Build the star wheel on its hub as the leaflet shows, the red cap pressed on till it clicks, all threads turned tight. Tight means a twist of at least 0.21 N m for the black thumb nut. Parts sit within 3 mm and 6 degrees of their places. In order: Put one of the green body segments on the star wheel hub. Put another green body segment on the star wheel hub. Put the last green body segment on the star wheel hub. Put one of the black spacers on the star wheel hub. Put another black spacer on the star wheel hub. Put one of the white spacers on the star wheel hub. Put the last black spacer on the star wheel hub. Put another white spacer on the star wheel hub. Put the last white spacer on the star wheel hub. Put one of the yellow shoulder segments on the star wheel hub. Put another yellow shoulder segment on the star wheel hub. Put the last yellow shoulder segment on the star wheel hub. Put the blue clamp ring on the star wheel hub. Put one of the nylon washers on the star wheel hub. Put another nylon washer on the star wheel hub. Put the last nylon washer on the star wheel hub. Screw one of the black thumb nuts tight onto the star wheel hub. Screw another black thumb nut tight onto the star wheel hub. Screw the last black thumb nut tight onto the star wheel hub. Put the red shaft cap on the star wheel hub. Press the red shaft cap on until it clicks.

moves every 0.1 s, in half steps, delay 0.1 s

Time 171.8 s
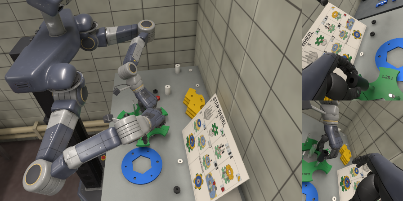C544 R485665381509598520541479589096t515488623i524606624m506606626r490540566l479539560e405651326 L478698427501600500426501567025t515474624i524434625m506433625r490458556l478459551e479636520

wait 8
L499502503
L499520503
L497542502
L497554502
L498556501e497532499
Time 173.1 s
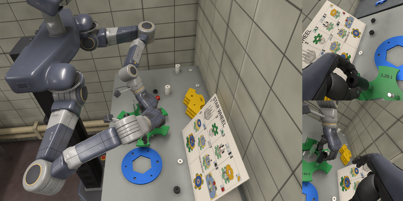C544 R485665381509598520541479589096t515488623i524606624m506606626r490540566l479539560e405651326 L478703427501600500426501567025t515474624i524434625m506433625r490458556l478459551e479639520

L498548501t501479494i498513497m500510496r500499500e498524497
L497536502e498518497
L497524502
L497516502
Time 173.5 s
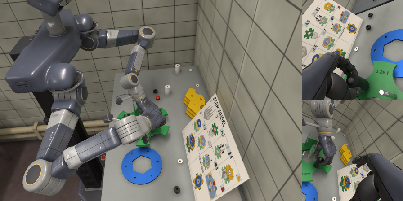C544 R485666381509598520541479589096t515488623i524606624m506606626r490540566l479539560e405651326 L478713427501600500426501567025t514474624i523434626m506434625r490457556l478459551e478645519

L498508501
hold
hold
hold
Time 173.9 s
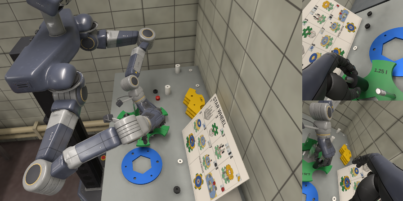C544 R485665381509598520541479589096t515488623i524606624m506606626r490540566l479539560e405651326 L478716427501600500426501567025t514474624i523434626m506434625r490457556l478459551e478647519

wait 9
Lt503478494i498513496
hold
hold
Lt502488497i499507498m500506498
L498498504t500499500i500501500m500501500
Lt500501500i500499500m500499500
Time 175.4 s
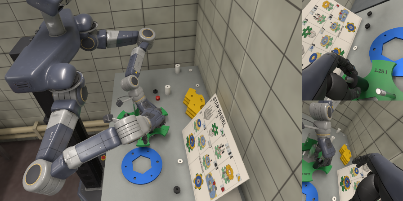C544 R485665381509598520541479589096t515488623i524606624m506606626r490540566l479539560e405651326 L478716427501600500426501567026t514475624i523434626m506434625r490457556l478459551e478646519

L498498501t500502500i500497500m500497500
Lt500503500i500496500m500496500
L497492502t500506500i500492500m500493500r500501502l500501501
L497474502t500509500i500489500m500490500l500501503
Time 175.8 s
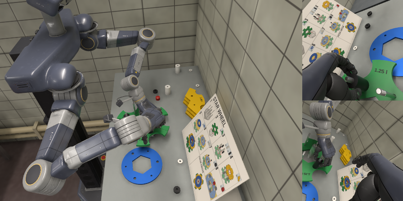C544 R485665381509598520541479589096t515488623i524606624m506606626r490540566l479539560e405651326 L478715427501600500426501567033t514478625i523430626m506430625r490457556l478459551e478646519

L499454503500502500500t501507500r500502506l501502506
L501432509500508500500i500496500r500501504e503452519
L503420519500516500500l500500503e499432534
L509424542498520501500r500500502l500500503
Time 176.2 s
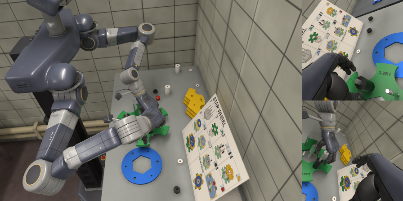C544 R485666381509598520541479589096t515488623i524606624m506606626r490540566l479539560e405651326 L479704428501600500429501570050t515485625i523420626m506421625r490459562l479461556e479640521

L515438567498520501500l500500502
L523464586500520500500r500500502
L527488595500520500500r500500502l501500501e442468601
L526508598500520500500r500500502e434474596
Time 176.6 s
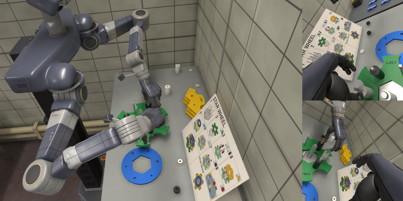C544 R485665381509598520541478589096t515488623i524606624m506606626r490540566l479539560e405651327 L483693443501600500441501580050t515486625i523421626m506421625r490459564l478461559e472629539

L525518593500520500500
L523522586500520500500r500501501
L521522579500518500500
L521522575501516502500
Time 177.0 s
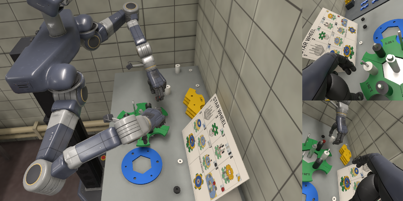C544 R485665381509598520541478589096t515488623i524606624m506606626r490540566l479539560e405652326 L489697462501600499453501588050t515486625i523421626m506421625r490460566l479461559e458625558

L521524575503516501500e453526541
L521524579502518499500e452536536
L522524581500518500500e452544532
L521526582500520500500e456548524
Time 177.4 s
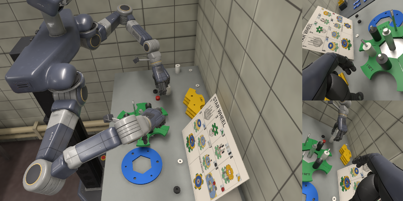C544 R485665381509598520541479589096t515488623i524606624m506606626r490540566l479539560e405651326 L494702479500600499464501593050t515486625i523421626m506421625r490460566l479461559e447631567

L522526584502520499500e462544518
L522526584502520499500e471542510
L523526583502520499500e480532506
L522526581500518500500
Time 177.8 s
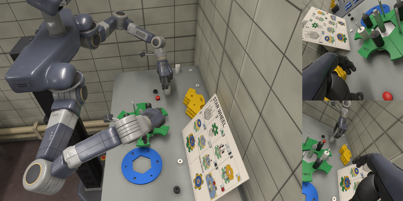C544 R485665381509598520541479589096t515488623i524606624m506606626r490540566l479539560e405651327 L499708498500600499477501597050t515486625i523421626m506421625r490460566l479461559e438641571

L522526577501518502500
L517528566503518501500
L512532552502518499500
L508532531502512499500e512514490
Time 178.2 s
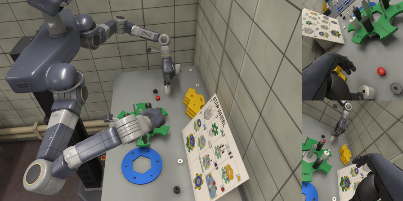C544 R485665381509598519541479589096t515488623i524606624m506606626r490540566l479539560e405651326 L503714513499600500491500600050t515486625i523421626m506421625r490460566l479461559e436647571

L502530511502506499500e513508491
L498520501
hold
L498498501500500500500
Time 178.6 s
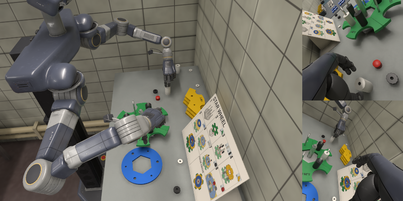C544 R485665381509598520541479589096t515488623i524606624m506606626r490540566l479539560e405651327 L504720516500600500495500600050t515486625i523421626m506421625r490460566l479461559e438650569

hold
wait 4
L499500498
hold
L497500499
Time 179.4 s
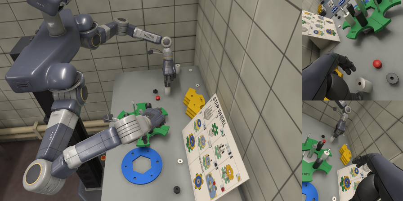C544 R485665381509598519541479589096t515488623i524606624m506606626r490540566l479539560e405651326 L504720516500600500495500600050t515486625i523421626m506421625r490460566l479461559e438650569

hold
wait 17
L501516497t500495499i501505499m501505500
L505532497
L503538498t500495500i500506500m500505500
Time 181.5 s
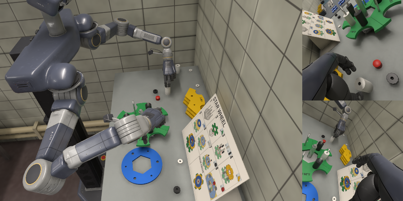C544 R485665381509598519541479589096t515488623i524606624m506606626r490540566l479539560e405651326 L505721515500600500495500600048t515485624i523422626m506422625r490460566l479461559e438651569

L501536497t500497500i500504500m500505500
L499530498t500497500i500504500m500505500
L498524501t500497500i500505500m500505500e506508494
Lt500497500i500505500m500505500
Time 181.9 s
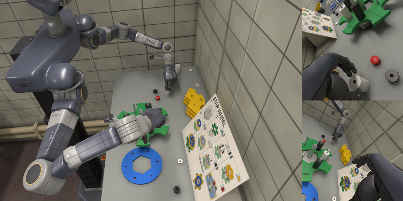C544 R485665381509598519541479589096t515488623i524606624m506606626r490540566l479539560e405651326 L505729515499600500495500600036t515480624i524428625m506429625r490460566l479461559e439656567

Lt500497500i500505500m500505500
Lt500496500i500505500m500505500
L497500499t500501500i500505500m500501500
Lt500499500i500501500m500501500
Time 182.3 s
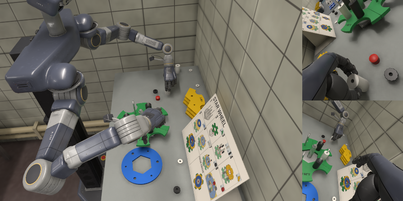C544 R485665381509598519541479589096t515488623i524606624m506606626r490540566l479539560e405651326 L505731515500600500495500600028t515477624i524434625m506434625r490460566l479461559e440656566

Lt500491498i499503499m500504498r500500499l500500499
Lt501482496i499506498m499508497r500500497l500500497
L498498501t501484496
L498494501i499507498r500500497l501500497
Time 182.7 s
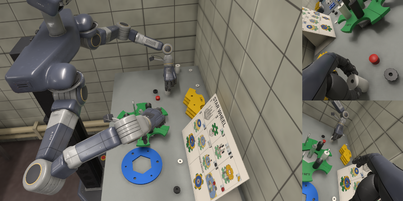C544 R485665381509598520541479589096t515488623i524606624m506606626r490540566l479539560e405651326 L505731515500600500495500600026t515476624i524436625m506435625r490460565l479461558e440656566

L498490501t501485497m500508497r500500497l501499498
L497478499m500509497l501499498
L497464499t501484496i499508498r500500497l500500498
L496442498l500500498
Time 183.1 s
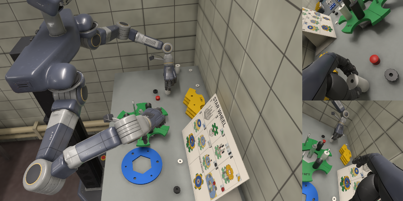C544 R485665381509598520541479589096t515488623i524606624m506606626r490540566l479539560e405651326 L505729515500600500495500600025t515475624i524436625m506435625r490460561l479460555e439655567

L495420492t501481495i498509497m500510496r500499497l500500498e497456514
L490408481t502479494m500511496l500499498e500446514
L482406469i498510497e499446513
L474412453r499499499l500499499e495456511
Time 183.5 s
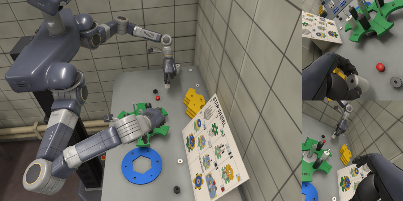C544 R485665381509598519541479589096t515488623i524606624m506606626r490540566l479539560e405651327 L504713513500600500495500600025t515475624i523436625m506435625r491459558l479460552e438646570

L465422439l500499499e499460506
L460438428e509464499
L457452420r500499499e516468495
L453466414e524474489
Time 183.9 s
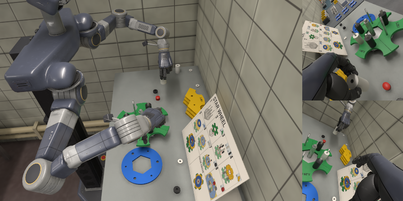C544 R485665381509598519541479589096t515488623i524606624m506606626r490540566l479539560e405651327 L498696500500600500495500600025t515475624i523436625m506435625r490459557l478458551e438637571

L451474410e529474486
L450480409e534474482
L451482410e543472471
L451484410e549472465
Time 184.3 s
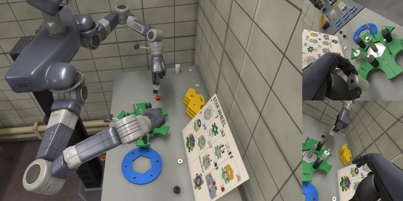C544 R485665381509598519541479589096t515488623i524606624m506606626r490540566l479539560e405651327 L488690481500600500495499600025t515475624i523436625m506435625r490458556l478458551e444630568

L451482410e554470458
L450482409e557460448
L450484409e559460440
L451484410e558460431
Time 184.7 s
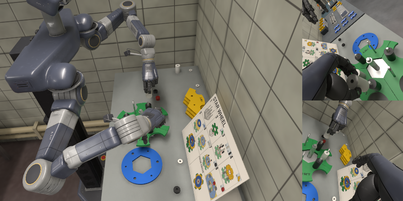C544 R485665381509598519541479589096t515488623i524606624m506606626r490540566l479539560e405651326 L477686460500600500495499600025t515475624i523436625m506435625r490458556l478458551e456622559

L451482410e555460420
L451482410e552460411
L450484413e544464407
L456492422e535472412
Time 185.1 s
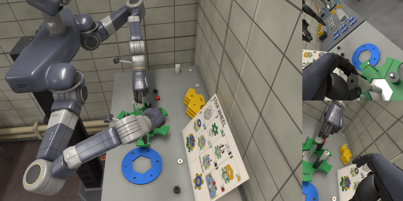C544 R485665381509598519541479589096t515488623i524606624m506606626r490540566l479539560e405651326 L467683440500600501496499600025t515475624i523436625m506435625r490458556l478458551e468613541

L462500434e528484422
L476516460e518498447
L488528486
L497520502
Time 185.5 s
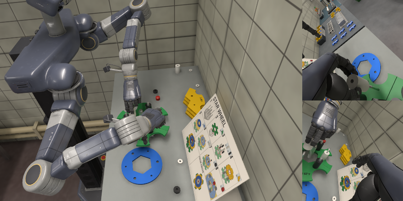C544 R485666380509598520541479589096t515488623i524606624m506606626r490540566l479539560e405651326 L459684425500600501495499600025t515475624i523436625m506435625r490458556l478458551e475609525

L498506504t501479494r500499499
hold
hold
hold
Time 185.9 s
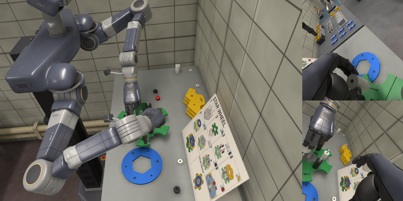C544 R485665381509598519541479589096t515488623i524606624m506606626r490540566l479539560e405651326 L459686425500600500495500600025t515475624i523436625m506435625r490457556l478458551e475610524

hold
hold
L498498504
hold
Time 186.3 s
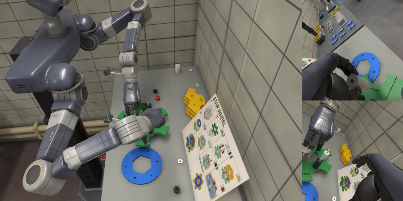C544 R485666381509598520541479589096t515488623i524606624m506606626r490540566l479539560e405651326 L459686425500600500495500600025t515475624i523436625m506435625r490457556l478458551e475610524

hold
hold
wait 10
L497510502
L495520503
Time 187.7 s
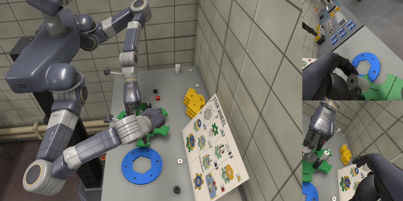C544 R485665381509598520541479589096t515488623i524606624m506606626r490540566l479539560e405651326 L459686425500600500495500600025t515475624i523436625m506435625r490457556l478458551e475610524

L495520503
L497516502
L497514502
L498512504
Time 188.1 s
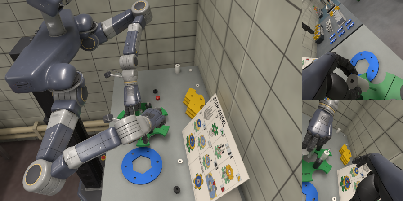C544 R485665381509598520541479589096t515488623i524606624m506606626r490540566l479539560e405651326 L459691425500600500495500600025t515475624i523436625m506435625r490457556l478458551e476612523

L498508504
L498502501e501496497
hold
hold
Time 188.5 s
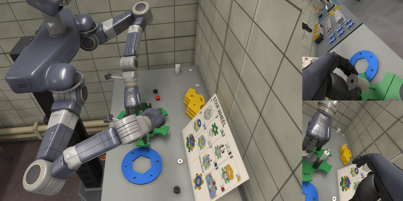C544 R485665381509598520541479589096t515488623i524606624m506606626r490540566l479539560e405651326 L459693426500600500495500600025t515475624i523436625m506435625r490457556l478458551e477613522

hold
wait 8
L497502502
L497518502
L497538502
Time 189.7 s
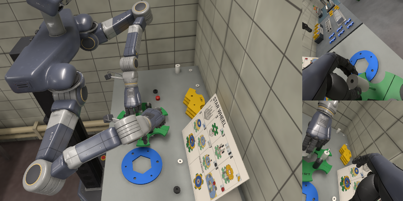C544 R485665381509598520541479589096t515488623i524606624m506606626r490540566l479539560e405651326 L459693425500600500495500600025t515475624i523436625m506435625r490457556l478458551e477613522

L498554501
L498568504e511548488
L497562502e508546487
L498552504e506544494
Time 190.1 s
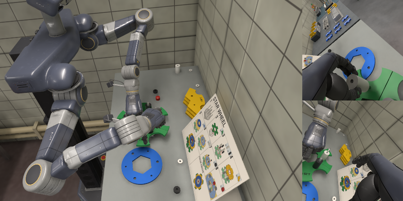C544 R485666381509598520541479589096t515488623i524606624m506606626r490540566l479539560e405651326 L459706425499600500495500600024t515475624i523436625m506435625r490457556l478458551e479621520

L498540504e503538498
L497528502e503526501
L497522502e502520499
L498516501e502512499
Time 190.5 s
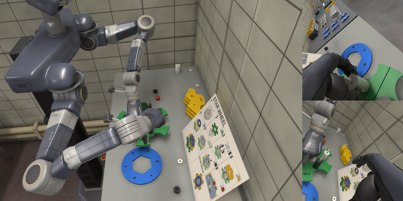C544 R485665381509598520541479589096t515488623i524606624m506606626r490540566l479539560e405651327 L459714425500600500495500600024t515475624i523436625m506435625r490457556l478458551e480629520

Le501504497
hold
hold
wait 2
Lt500479494i499508497m500510496
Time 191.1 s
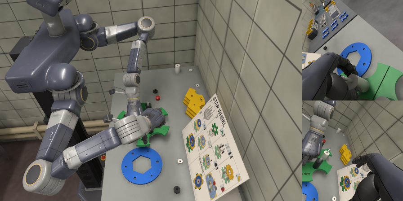C544 R485665381509598520541479589096t515488623i524606624m506606626r490540566l479539560e405651326 L459716425500600500495500600024t515475624i523436625m506435625r490457556l478458551e480631519

hold
hold
hold
hold
